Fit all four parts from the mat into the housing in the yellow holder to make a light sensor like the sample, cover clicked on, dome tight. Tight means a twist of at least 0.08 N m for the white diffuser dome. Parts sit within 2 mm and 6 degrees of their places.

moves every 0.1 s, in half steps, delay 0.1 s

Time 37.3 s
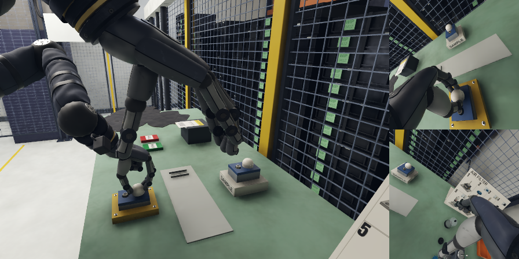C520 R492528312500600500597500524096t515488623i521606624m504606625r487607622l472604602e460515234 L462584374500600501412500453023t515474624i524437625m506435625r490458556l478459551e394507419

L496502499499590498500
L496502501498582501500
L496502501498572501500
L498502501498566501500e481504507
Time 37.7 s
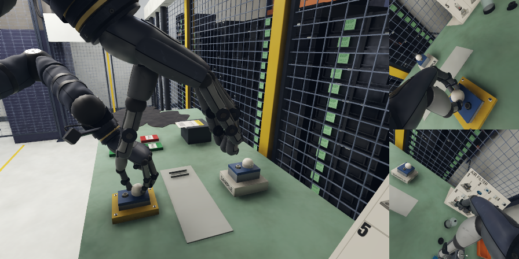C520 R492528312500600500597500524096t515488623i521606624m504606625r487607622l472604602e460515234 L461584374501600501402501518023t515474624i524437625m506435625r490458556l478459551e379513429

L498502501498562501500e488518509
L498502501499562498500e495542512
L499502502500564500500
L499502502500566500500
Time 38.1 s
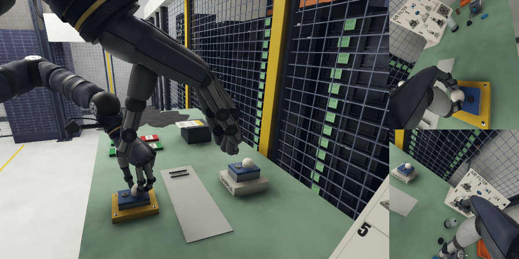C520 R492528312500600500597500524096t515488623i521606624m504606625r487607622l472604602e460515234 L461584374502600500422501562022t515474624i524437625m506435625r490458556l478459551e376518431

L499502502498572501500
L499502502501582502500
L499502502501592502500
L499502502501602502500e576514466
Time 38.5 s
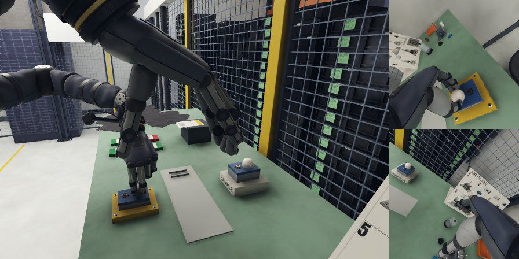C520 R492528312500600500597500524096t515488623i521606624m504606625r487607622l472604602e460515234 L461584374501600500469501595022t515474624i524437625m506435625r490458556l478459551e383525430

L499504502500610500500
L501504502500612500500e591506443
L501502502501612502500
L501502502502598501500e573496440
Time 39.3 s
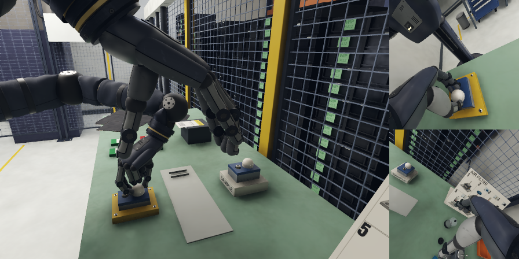C520 R492528312500600500597500524096t515488623i521606624m504606625r487607622l472604602e460515234 L461584374499600498584502555022t516474624i524437625m506435625r490458556l478459551e411527411

L500502500502500499500
Lt500487497i499507498m500506498
L502502499t500495499i500503499m500502499
L504500499503498497500t500501500i500499500m500499500
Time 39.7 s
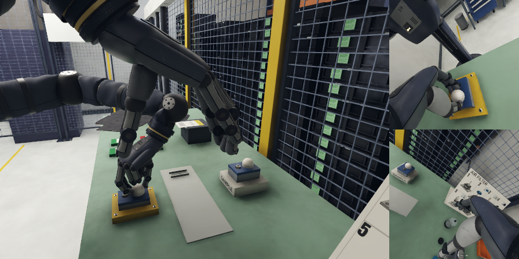C520 R492528312500600500597500524096t515488623i521606624m504606625r487607622l472604602e460515234 L461584374499600498584502554023t515474624i524437625m506435625r490457556l478459551e412527411

Lt500502500i500498500m500498500
L502500499502496499500t500503500i500497500m500497500
L502500499502476499500t500504500i500496500m500496500
L500500500502452499500t500505500i500491500m500494500r500502504l500500502
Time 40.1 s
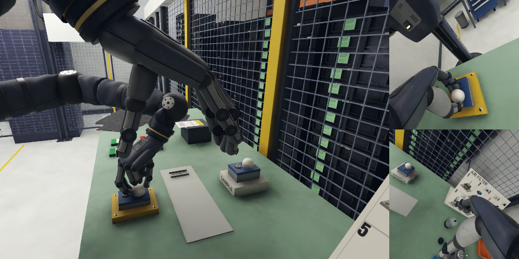C520 R492528312500600500597500524096t515488623i521606624m504606625r487607622l472604602e460515234 L461584374500600500582500558028t515477624i524434625m506432625r490457556l478459551e412527411

L498500501500426500500t500502500i499491500r500501503l500501503e451500544
L499500502500402500500i500495500r500502507l501502506
L499498502500388500500i500499500r500500504e418490559
L498498501499386498500i500501500r500501503l500500503
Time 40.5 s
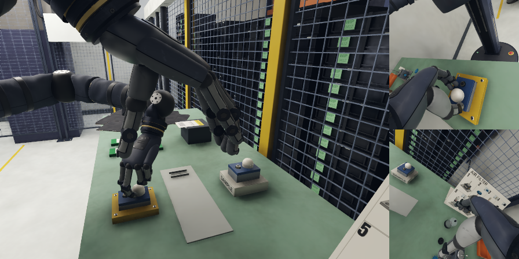C520 R492528312500600500597500524096t515488623i521606624m504606625r487607622l472604602e460515234 L461584374500600501532499595038t515480624i524426626m506427625r490459561l478460555e402527419

L499498498499390498500i500501500m501500500r500500502l500500502
L499498498499396498500r500500502l500500502e422480535
L499498498498408499500r500500502
L499498498497422497500r500500502e454466512
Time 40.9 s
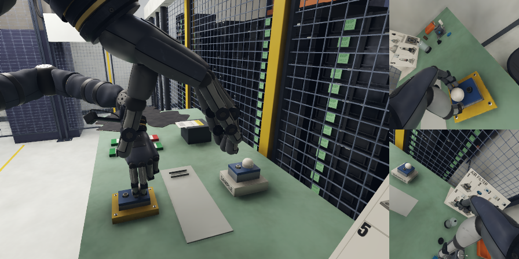C520 R492527312500600500597500524096t515488623i521606624m504606625r487607622l472604602e460515234 L461584374499600501453499588037t515480624i524427626m507427625r490459564l478460558e384524429

L500500500499432498500l500500501
L500498500500434500500
L499500498500434500500
L499500496500436500500e500500500
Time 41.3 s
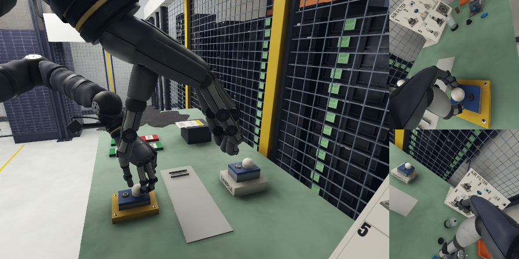C520 R492528312500600500597500524096t515488623i521606624m504606625r487607622l472604602e460515234 L461584374500600500414500552037t515480624i524427626m507427625r490459565l478461559e377517430

L499500498500438500500e505528505
L501500502500430500500r500501501
L501498502500420500500
L501498498502414499500
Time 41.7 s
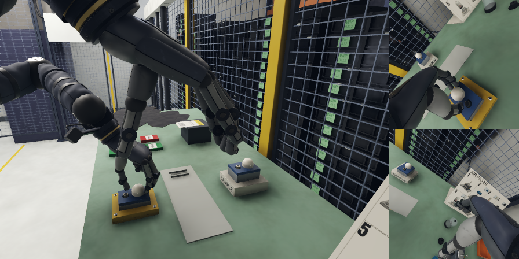C520 R492528312500600500597500524096t515488623i521606624m504606625r487607622l472604602e460515234 L461584374499600500400499503037t515480624i524427626m507427625r490460566l478461560e378519430

L501500498502402499500
L502500499500390500500
L502500499501386502500e597486437
L502502499501386502500
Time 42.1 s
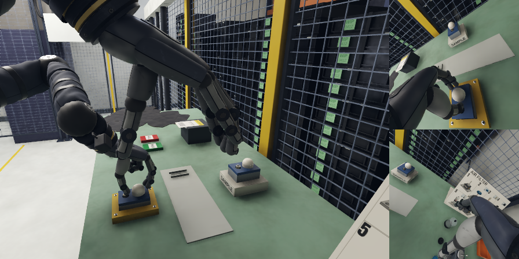C520 R492528312500600500597500524096t515488623i521606624m504606625r487607622l472604602e460515234 L461584374501600499427500432037t515480624i524427626m507427625r490460566l478460560e393517423

L499502498501386502500e583494429
L499500498501388504500e569464422
L499498498501406504500e548454432
L499496498501428502500e531470451
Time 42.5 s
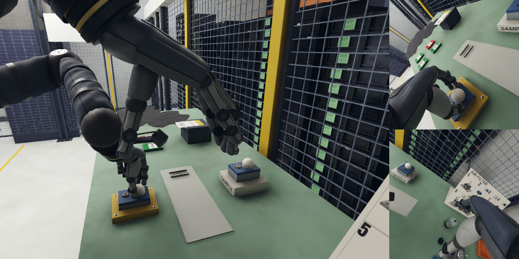C520 R492528312500600500597500524096t515488623i521606624m504606625r487607622l472604602e460515234 L461584374501600499502499400037t515480624i524427626m507427625r490460566l478460560e411513408

L498498501501458502500
hold
hold
hold
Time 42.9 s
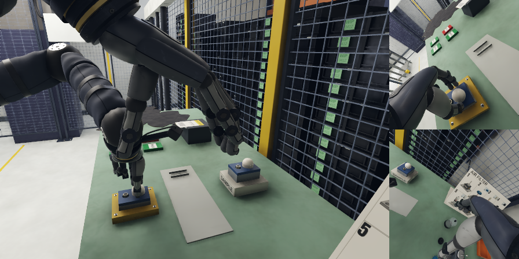C520 R492528312500600500597500524096t515488623i521606624m504606625r487607622l472604602e460515234 L461584374500600500527500404037t515480624i524427626m507427625r490460566l478460560e415510402

Lt500497500i500504500m500503500
Lt500495500i500505500m500505500
Li500506500
Lt500496500i500506500m500505500
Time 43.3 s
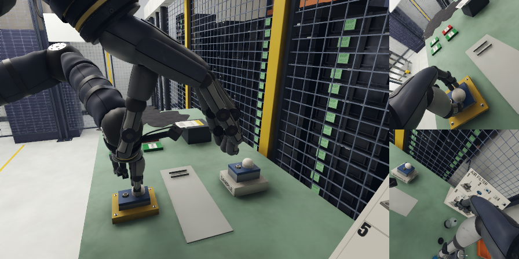C520 R492528312500600500597500524096t515488623i521606624m504606625r487607622l472604602e460515234 L461584374500600500527500404030t515476624i524431626m507431625r490460566l478460560e415510402

Lt500496500i500506500m500505500
Lt500501500i500501500
Lm500502500
Lt501493499i499505499m499502499r500500499
Lt501486497i499508498m499505498r500500497l501500498
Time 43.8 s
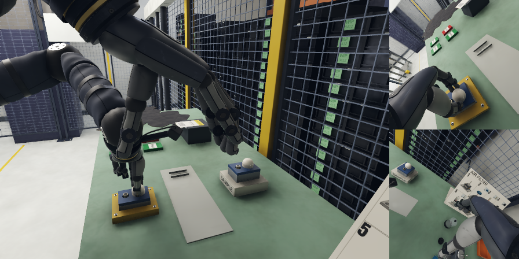C520 R492528312500600500597500524096t515488623i521606624m504606625r487607622l472604602e460515234 L461584374500600500527500404027t515476625i524433626m507435625r490460566l478460560e415510402

Li499508498
L500500500500502500500t501487497i499508498m500506498r500500497l501500497
L500502500500524500500r500500497
L500502500500550500500r500500497l501500498e481484515
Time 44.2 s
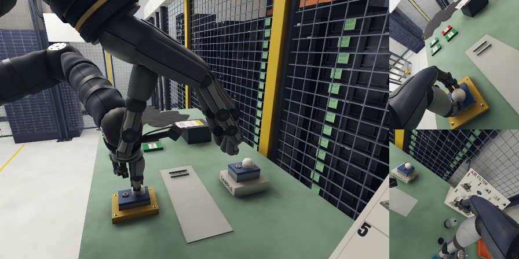C520 R492528312500600500597500524096t515488623i521606624m504606625r487607622l472604602e460515234 L461584374500600500524500403023t515474624i524435626m506436625r490460563l479460557e415510402

L500502500499580498500t501487497i499509498r500500497l500500498
L500502500500602500500i499508498r500500497l500500498
L500502500500612500500t502486496i499509497m500506498l500500498e433492561
L498502501500614500500t502484496i498510497r500499497l500499498
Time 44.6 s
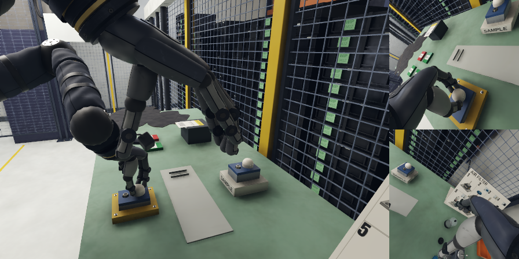C520 R492528312500600500597500524096t515488623i521606624m504606625r487607622l472604602e460515234 L461584374499600500460500408023t514474624i524435626m506436625r490460560l479460554e407507409

L498502499500614500500t502482495i498511497m500507497l500499498e411512571
L498504499498612501500l500499498
L498502499498602501500r499499499e417524553
L498502499498592501500l500499499
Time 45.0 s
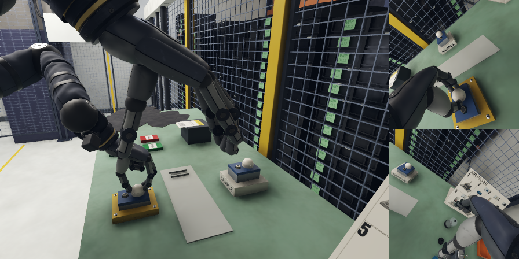C520 R492528312500600500597500524096t515488623i521606624m504606625r487607622l472604602e460515234 L461584374499600500405499470023t515473624i524435626m506435625r491460557l478459552e389509423

L498504499498584501500e450514523
L496504499498574501500r500498499l500499499
L496504501498566501500
L498502501498562501500e489534513
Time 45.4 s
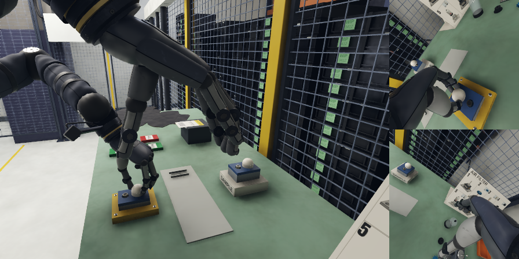C520 R492528312500600500597500524096t515488623i521606624m504606625r487607622l472604602e460515234 L461584374500600501405500531023t514473624i524435626m506435625r490458556l478458551e378512429

L498502501498562501500e496558516
L496504501498566501500
L496504501501570502500
L498504501501574502500
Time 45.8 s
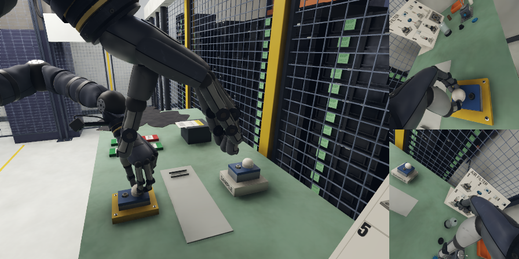C520 R492528312500600500597500524096t515488623i521606624m504606625r487607622l472604602e460515234 L461584374501600500431500572023t514473624i524435626m506435625r490457556l478458551e377521431

L498504501501586502500
L498504501501596502500
L498504501501604502500e579516463
L498504501501612502500
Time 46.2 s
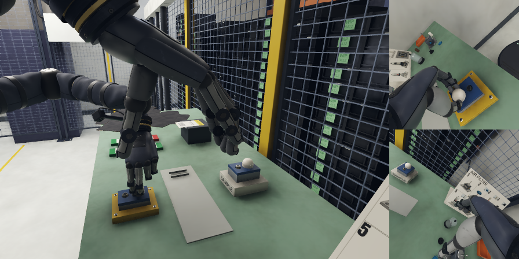C520 R492528312500600500597500524096t515488623i521606624m504606625r487607622l472604602e460515234 L461584374501600500491500600023t514473624i524435626m506435624r490457556l478458551e388527428

L499504502501614502500e593502438
L499504502502610501500
L499504502502594501500
L499504502503570503500
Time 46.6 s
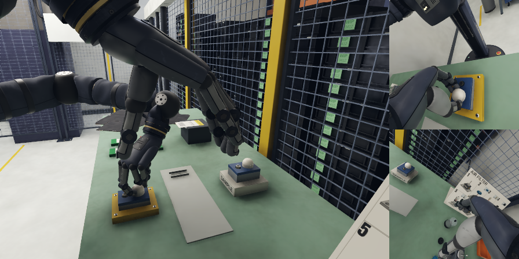C520 R492528312500600500597500524096t515488623i521606624m504606625r487607622l472604602e459516234 L461584374501600499568500573023t514473624i524435626m506436624r490457556l478458551e406528416

L499504502502538501500
hold
hold
L501502502t502487497i499509498m500505499
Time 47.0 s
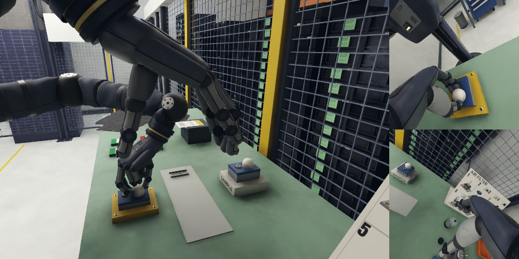C520 R492528312500600500597500524096t515488623i521606624m504606625r487607622l472604602e459516234 L461584374501600499584500555023t514473624i524435626m506436624r490457556l478458551e411529411

L501502502502498501500t501496499i500503499m500502500
Lt500501500i500499500m500499500
L499502502502492501500t500502500i500498500m500498500e497494503
L501502502502472499500t500503500i499497500m500496500
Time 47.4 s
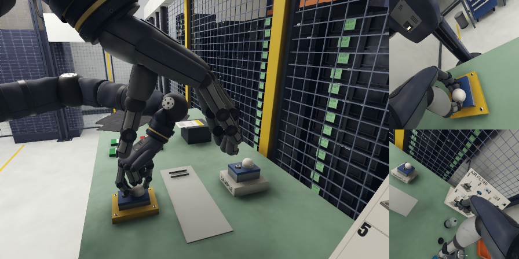C520 R492528312500600500597500524096t515488623i521606624m504606625r487607622l472604602e459516234 L461584374500600499583500556025t514475624i524434626m506435625r490457556l478458551e412529411

L501502502502448499500t500504500i500496500m500495500
L499500502502420499500t501505500i500492499m500493500r500500503l500502504e451496544
L499498502500398500500t501502500i500494499m500496500r500501504l500501503
L498498501498388501500i500497500r500502507l501502506e411496563
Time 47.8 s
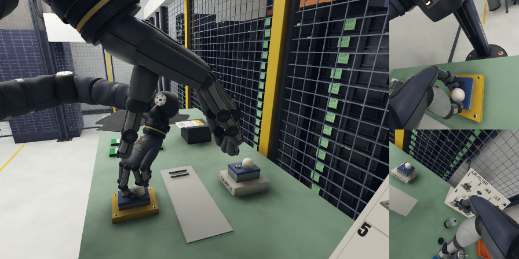C520 R492528312500600500597500524096t515488623i521606624m504606625r487607622l472604602e460516234 L461584374500600501548499588036t514479624i524428626m506428625r490457557l478459553e405528417

L498498501499386498500r500501504l500500503
L500498500499392498500i500501500r500499503l500500503e416482543
L499498498499398498500r500500502l500500502
L499496498499410498500e441470520
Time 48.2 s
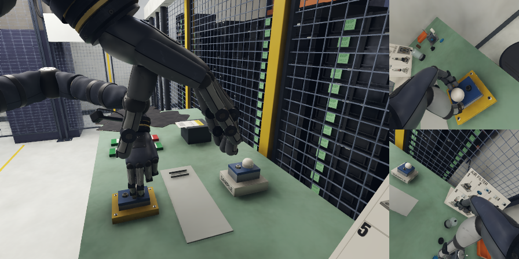C520 R492528312500600500597500524096t515488623i521606624m504606625r487607622l472604602e460515234 L461585375500600501466499594037t515479624i524427626m506428625r490458563l478460557e387526428

L499496498498424499500
L500498500498432499500r500500502l501500501
L500500500500434500500r500500502
L499500498500434500500r500501501
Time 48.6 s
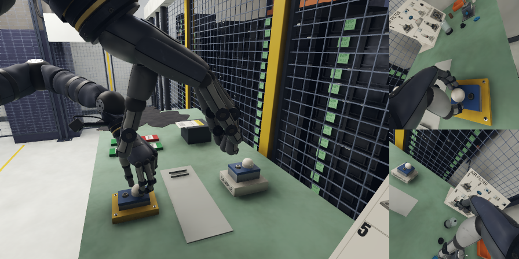C520 R492528312500600500597500524096t515488623i521606624m504606625r487607622l472604602e460515234 L461584374500600500420500560037t515479624i524427625m506428625r490459565l479460559e377520431

L499500498500434500500r500501501l500501501e499508502
L499500498500434500500e507532504
L500500500500426500500
L502500501500418500500
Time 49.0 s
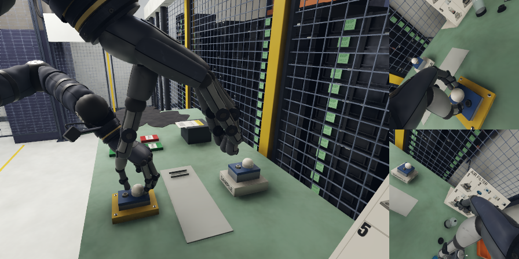C520 R492528312500600500597500524096t515488623i521606624m504606625r487607622l472604602e460515234 L461584374499600500401500513037t515479624i524427625m506428625r490460566l479461560e377521431

L502500499500410500500
L501500498502398501500
L501500498502390501500e597484446
L502500499501386502500
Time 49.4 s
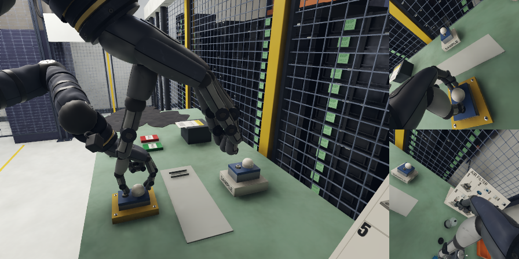C520 R492528312500600500597500524096t515488623i521606624m504606625r487607622l472604602e460515234 L461584374500600499417500444037t515479624i524427625m506428625r490460566l479461560e390521426

L500500500501386502500e589490431
L499502498501386504500e579462422
L499500498503392503500e564444419
L499496498502412501500e543452435
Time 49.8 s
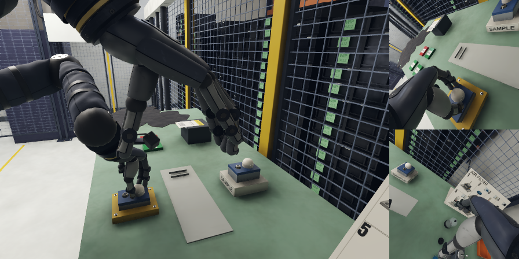C520 R492528312500600500597500524096t515488623i521606624m504606625r487607622l472604602e460515234 L461585374500600499489499401037t515479624i524427625m506428625r490460566l479461560e408516412

L500496500500436500500
L499498502501468502500
L498502501501492502500
L500500500
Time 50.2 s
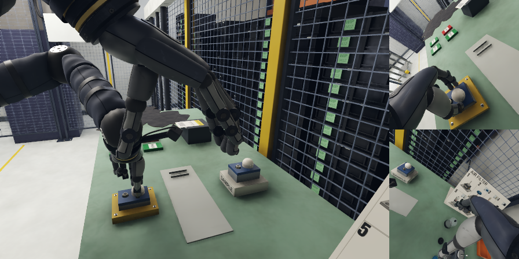C520 R492528312500600500597500524096t515488623i521606624m504606625r487607622l472604602e460515234 L461584374500600500527500404037t515479624i524427625m506428625r490460566l479461560e415511403

hold
hold
Lt500498500i500501500
Lt500495500i500505500m500504500
